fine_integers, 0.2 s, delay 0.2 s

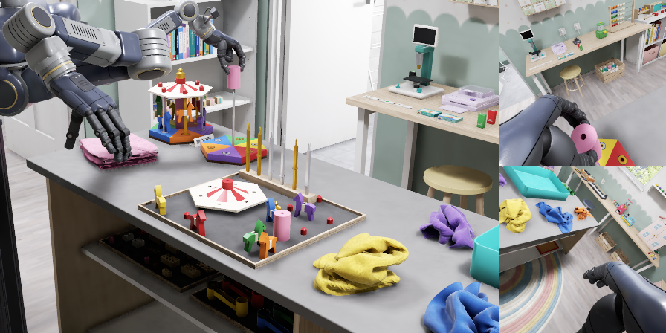R 296 -473 386, 1 0 -100, 94 -34 1, 96, tips 15 -12 123, 21 106 124, 4 106 125, -13 107 122, -28 104 102. L 486 591 289, 26 -28 -92, -75 -66 -1, 32, tips 15 -23 124, 24 -69 125, 7 -71 125, -10 -43 56, -22 -42 51. Base. Camera 599 -1691 816, -2 94 -35, 100 3 2
29632,-47259,38559,25706,17989,85,9600,1495,-1203,12306,2111,10565,12424,395,10633,12532,-1254,10668,12163,-2815,10435,10223,48597,59105,28908,26726,-12219,5461,3241,1549,-2275,12414,2383,-6942,12495,670,-7089,12480,-977,-4285,5620,-2165,-4156,5136,0,0,0

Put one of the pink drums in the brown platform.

29629,-47260,38555,25707,17988,85,9600,1492,-1200,12307,2112,10562,12425,393,10631,12533,-1256,10666,12164,-2815,10434,10224,48629,59015,26140,26737,-12219,5463,1759,1628,-3881,12052,2260,-6191,12286,656,-6208,12195,-988,-4311,5608,-2103,-4071,5213,0,0,0
